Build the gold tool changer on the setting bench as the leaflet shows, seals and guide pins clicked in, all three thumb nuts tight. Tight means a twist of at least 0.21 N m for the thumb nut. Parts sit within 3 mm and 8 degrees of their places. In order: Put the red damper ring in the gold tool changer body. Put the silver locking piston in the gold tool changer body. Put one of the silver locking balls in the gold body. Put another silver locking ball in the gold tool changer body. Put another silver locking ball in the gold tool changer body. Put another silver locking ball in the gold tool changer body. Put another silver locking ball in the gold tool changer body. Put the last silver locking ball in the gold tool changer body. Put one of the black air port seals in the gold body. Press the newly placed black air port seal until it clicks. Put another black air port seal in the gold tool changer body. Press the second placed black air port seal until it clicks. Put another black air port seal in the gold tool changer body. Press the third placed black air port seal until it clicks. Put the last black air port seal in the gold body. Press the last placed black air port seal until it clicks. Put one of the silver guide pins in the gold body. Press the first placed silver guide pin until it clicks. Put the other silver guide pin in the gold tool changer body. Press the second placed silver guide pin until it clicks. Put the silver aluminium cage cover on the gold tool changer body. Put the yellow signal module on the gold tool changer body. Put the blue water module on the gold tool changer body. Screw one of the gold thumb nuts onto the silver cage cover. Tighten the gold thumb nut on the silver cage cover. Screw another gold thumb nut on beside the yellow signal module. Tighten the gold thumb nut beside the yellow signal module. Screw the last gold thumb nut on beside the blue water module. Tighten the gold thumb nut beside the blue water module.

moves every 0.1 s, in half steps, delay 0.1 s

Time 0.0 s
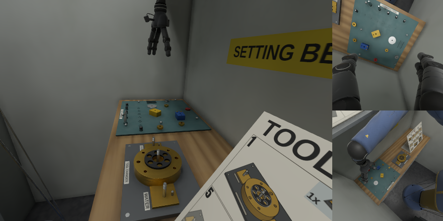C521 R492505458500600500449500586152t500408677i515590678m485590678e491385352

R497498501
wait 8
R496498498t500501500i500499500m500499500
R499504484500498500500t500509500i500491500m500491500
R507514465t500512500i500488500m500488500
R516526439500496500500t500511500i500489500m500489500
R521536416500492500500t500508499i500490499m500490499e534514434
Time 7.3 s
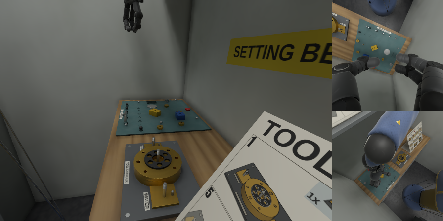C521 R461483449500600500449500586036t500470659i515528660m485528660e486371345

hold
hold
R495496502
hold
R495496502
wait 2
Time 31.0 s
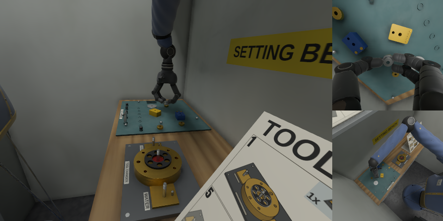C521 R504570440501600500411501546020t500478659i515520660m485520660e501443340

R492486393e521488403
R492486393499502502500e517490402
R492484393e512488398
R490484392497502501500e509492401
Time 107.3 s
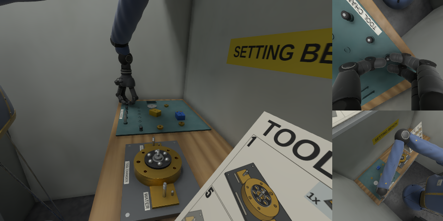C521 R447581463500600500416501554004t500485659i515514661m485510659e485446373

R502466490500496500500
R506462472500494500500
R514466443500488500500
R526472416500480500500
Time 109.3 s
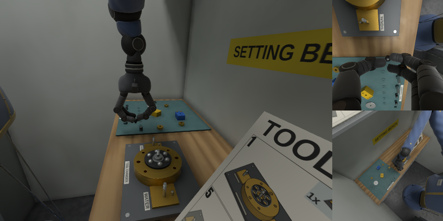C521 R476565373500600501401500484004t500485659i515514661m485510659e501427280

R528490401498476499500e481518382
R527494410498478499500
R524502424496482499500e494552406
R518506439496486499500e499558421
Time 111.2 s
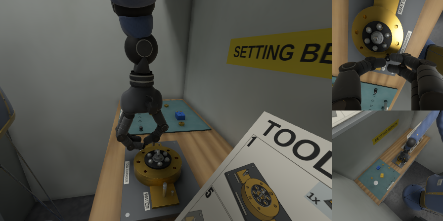C521 R487569341500600500409500460004t500485659i515514661m485510659e497441242

R498512499e510536489
R498512499e510536489
R497506501e507524492
hold
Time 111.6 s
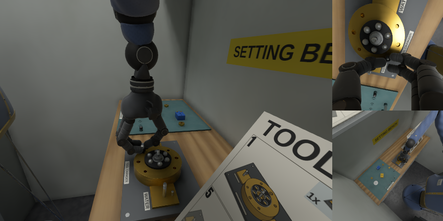C521 R487573341500600500409500460004t500485659i515514661m485510659e499446241

hold
hold
hold
Rt500501500i500498499
Rt500501500i500499500
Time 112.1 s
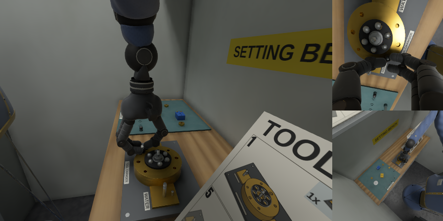C521 R487573341500600500409500460004t500485659i515514661m485510659e500447241

Rt500498500i500502500m500502500
Rt500497500i500503500m500503500
Rt500496500i500504500m500504500
Rt500498500i500502500m500505501
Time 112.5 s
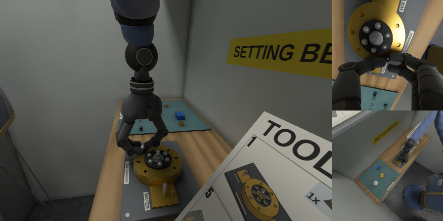C521 R487573341500600500409500460007t500484659i515515661m485511659e500447241

hold
Ri500499499
hold
Rm500501500
hold
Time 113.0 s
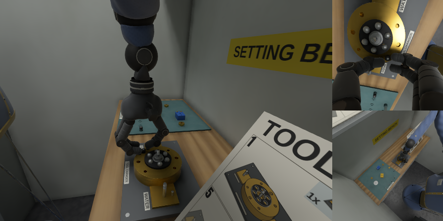C521 R487573341500600500409500460012t500482659i515517660m485516660e500447241

hold
R497484501
R494474498
R487478489
R479490482
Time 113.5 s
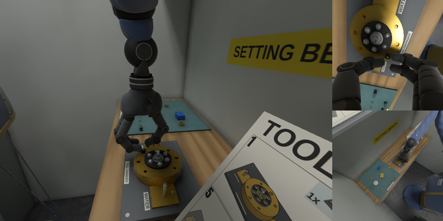C521 R486570340500600500409500460012t500482659i515517660m485516660e499446240

R482504485
R491514495
R497516501
R501512503
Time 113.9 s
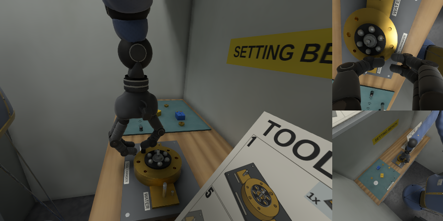C521 R484572337500600500409500460012t500482659i515517660m485516660e498448238

R501512503
R500516500e502508501
R498520499
R496522499t500497505
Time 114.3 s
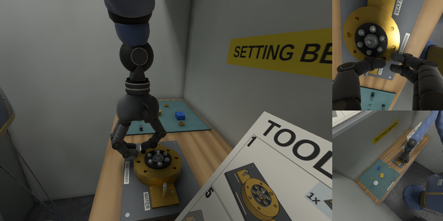C521 R485573338501600500409501460009t500485654i515517660m485516660e499448238

R496520499499498502500t500496506
Rt500495508
Rt500493509
Rt500492510
R492516497t500491511
R491508497t500490512
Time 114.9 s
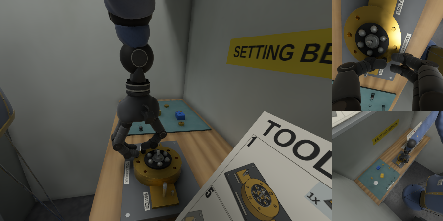C521 R485574338501600501409502459008t500486653i515517660m485516660e499449238

R491500497t500490512
R491494497t500490511
R490490498t500490510
R492478499
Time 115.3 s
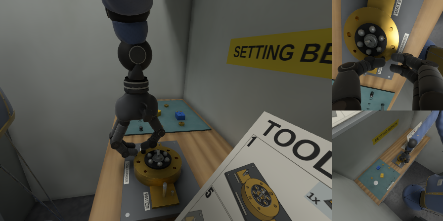C521 R484572337501600500409501459011t500483660i515517660m485516660e498448238

R495468507t500490505i500502500m500502500
R493466536500506500500t500497498e502472530
R489472571498510499500t500504493e518462573
R486488595497512501500t500507493e529468600
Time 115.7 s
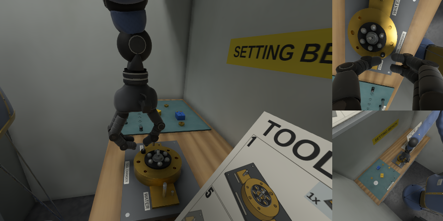C521 R483567340501600501408501460022t500473666i515518660m485518660e498444240

R489502607500514500500e532484610
R489510605500514500500t500503498e530494609
R487512604502514501500e524498609
R489514600502514501500e520504603
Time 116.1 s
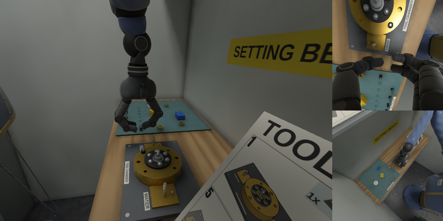C521 R481566362500600499405500470016t500480659i515518660m485518660e504438267

R488516598503512499500e517510598
R489520583503510499500e515516582
R491522565503508499500e512518562
R495522543503506499500
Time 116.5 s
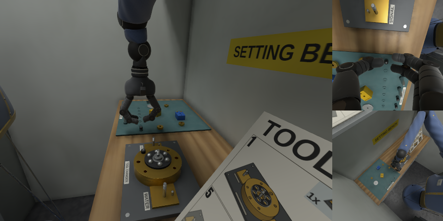C521 R479571383500600499402500479016t500480659i515519660m485518660e507438290

R496520522
R497514509502502501500
R497506503
R497502501
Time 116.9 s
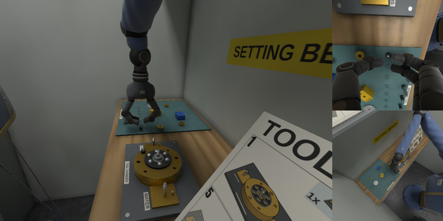C521 R478575389500600499402500482016t500480659i515519660m485518660e508441297

hold
R497498501
hold
hold
R496512501
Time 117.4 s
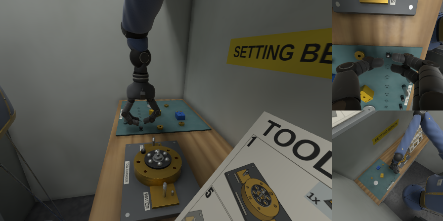C521 R478576389500600500402500482016t500480659i515519660m485518660e509442297

R495524502
R495526502
R497518501
hold
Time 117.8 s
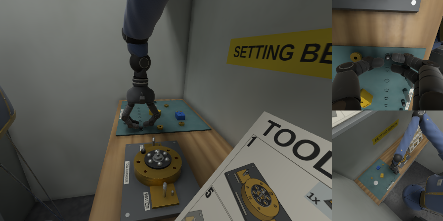C521 R478581390500600500402500482016t500480659i515519660m485518660e510445299

hold
R497498501t500504500i500496500m500496500
Rt500505500i500495500m500495500
Ri500495500m500495500
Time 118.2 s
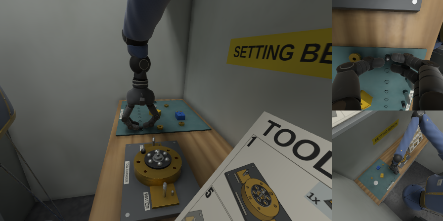C521 R478581389500600500402500482012t500482659i515517660m485517660e510446299

Rt500504500i500495500m500495500
Rt500499500i500499500m500495500
Rm500495500
Rt500500499i500499499m500498500
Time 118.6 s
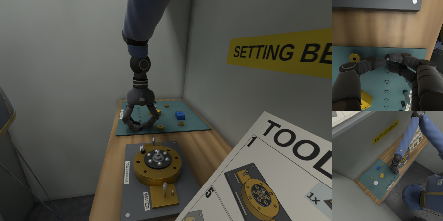C521 R478581390500600500402500482006t500484659i515514661m485511660e510446299

Rt500503498i500497498m500500499
hold
Rt500503499i500497499m500500499
hold
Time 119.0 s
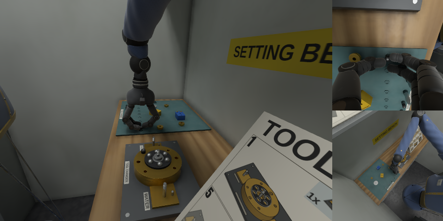C521 R478581389500600500402500482005t500484658i515514660m485510659e510446299

hold
R497488501
R498478499e495486492
R500468494500504500500t500502499
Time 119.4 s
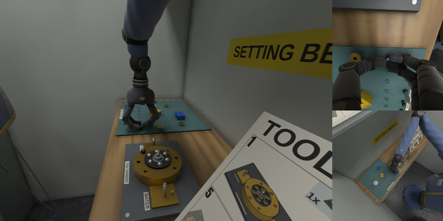C521 R478580390500600500402500482004t500485659i515514661m485509659e510445299

R506462483500510500500
R523458460500528500500
R541460434500544500500e492492405
R553464413500556500500e487496384
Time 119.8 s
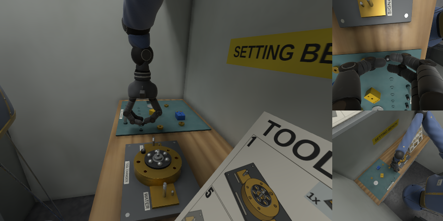C521 R482572383500600500400500497004t500485659i515514661m485509659e508441290

R558470406498564499500
R560472407498564499500
R559474409498562499500e479514384
R552480417498556499500e478516398
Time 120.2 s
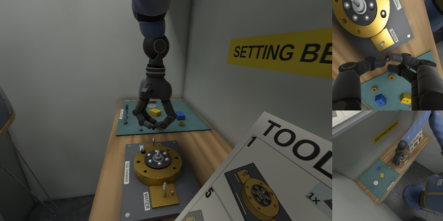C521 R495566363500600501409500543004t500485659i515514661m485509659e505442264

R546486427498550499500i500496498e481520418
R539496440498542499500e484522434
R528506453498532499500e489520453
R517512470498522499500
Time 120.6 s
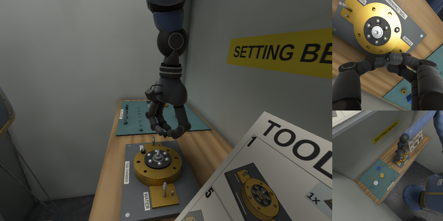C521 R505565347500600501430499571004t500485659i515514661m485509659e500446245

R509514486498510499500
R501512496498504499500
R498506499
R496500501499500497500
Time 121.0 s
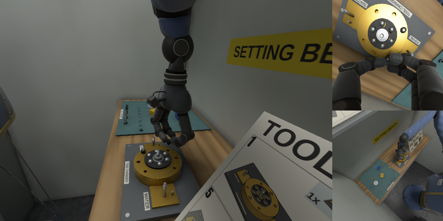C521 R508568344500600500436500577004t500485659i515514661m485509659e500449242

hold
hold
hold
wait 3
R498502499
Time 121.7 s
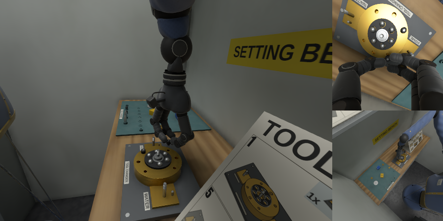C521 R507568344501600500436501577004t500485659i515514661m485509659e500449242

R499508497
R498512499
R497514501
R497516501
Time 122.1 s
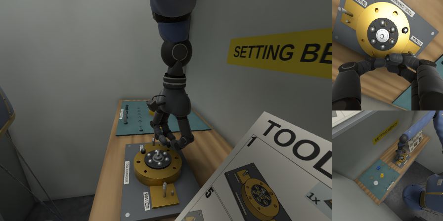C521 R508570344501600499436501577004t500485659i515514661m485509659e501450242

R496514501
R496508501
hold
hold
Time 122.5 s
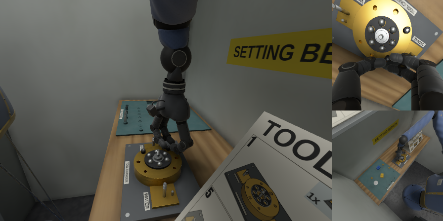C521 R507573344501600499436501577004t500485659i515514661m485509659e502452243

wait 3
Rt500501499i500497499
Rt500501500i500499500
Rt500499500i500501500m500501500
Rt500498500i500503500m500503500
Rt500496500i500504500m500504500
hold
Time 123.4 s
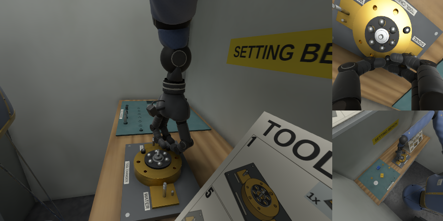C521 R507573344501600500436501577007t500483659i515515661m485511659e502452243

Rt500499500i500501500m500504501
hold
Rm500503501
Ri500499499
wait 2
R497484501
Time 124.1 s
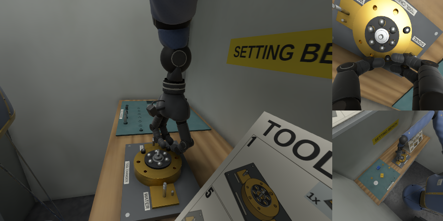C521 R507573344501600500436501577012t500482659i515517660m485516660e502452243

R495472502
R483476506
R472490511e500492506
R479504510
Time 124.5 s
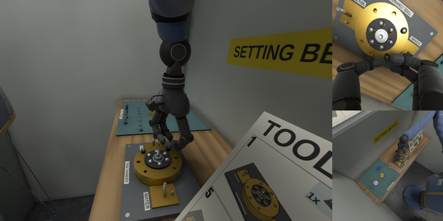C521 R506570344501600500436501577012t500482659i515517660m485516660e501450242

R490512505
R496514501
R499514497
R499512497
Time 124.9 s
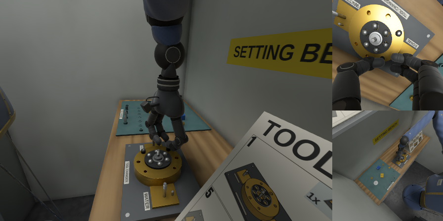C521 R504572346501600499436501577012t500482658i515517660m485516660e502450244

R498516499
R498520499
R497522501t500498504
Rt500497506
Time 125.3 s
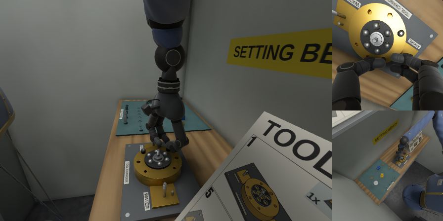C521 R504573345501600499436502577010t500484654i515517660m485516660e502451244

R495518502t500496507
Rt500495508
Rt500495509
R495516502t500494510
R494508504t500494511
R494500504t500493511
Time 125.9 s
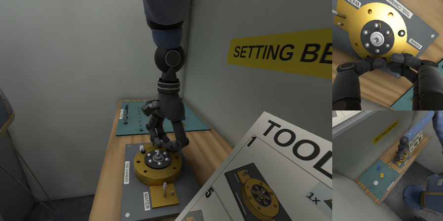C521 R505573345502600499436502577009t500485654i515517660m485516660e502451245

R492496505t500492510
R491490507e496494492
R493478506
R493466508t500493504i500502500m500502500
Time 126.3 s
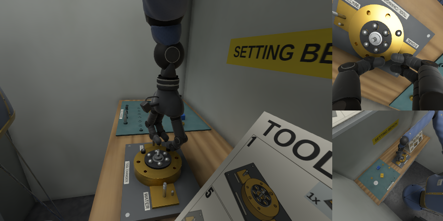C521 R504571346501600499436501577013t500481662i515517660m485516660e502449245

R478462532502494501500t500499497
R463466561500488500500t500503494m500502500e510472553
R452482585500486500500t500504494e518472583
R447496593499486502500t500503496e522480596
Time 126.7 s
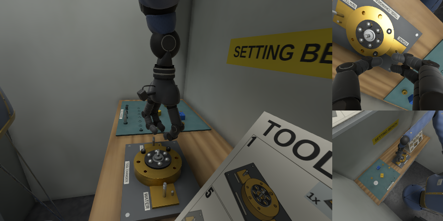C521 R499565353501600500432501574019t500477662i515518660m485518660e502444251

R444504595499484502500e522490602
R446504595502484501500e516490602
R447504593502484501500e512492600
R444502595502484501500e509494603
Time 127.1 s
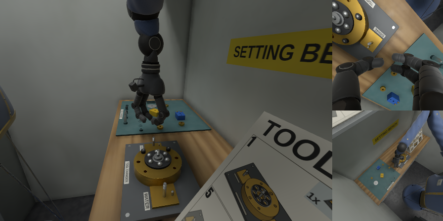C521 R488565373500600499424501565016t500480659i515519660m485518660e506440275

R444506595502484501500e507502603
R444506595502484501500e503504603
R447504593500484500500e498504604
R445504593502484501500e493504602
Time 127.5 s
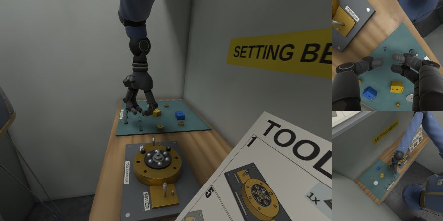C521 R476567394500600499417501556016t500480659i515519660m485518660e507438300

R447506593503486499500e489504600
R444506595503484499500e484506601
R443504596502484501500e480508601
R447504593500484500500e477510598
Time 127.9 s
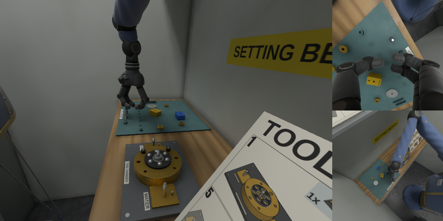C521 R465568415501600499411501545016t500480659i515519660m485518660e503437324

R448506590502484501500e475514593
R449510586502486501500e472514588
R456514573502488501500e474514576
R465518560503490499500
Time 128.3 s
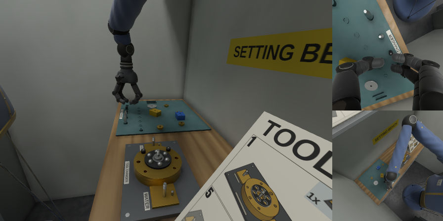C521 R453570434500600499406500535016t500480659i515519660m485518660e496439346

R477520539503494499500
R485518522
R492514510502498501500
R497508503
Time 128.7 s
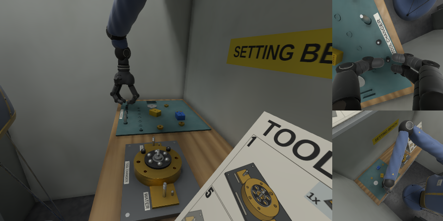C521 R448574444500600500405500530016t500480659i515519660m485518660e493442356

R498502499
hold
hold
hold
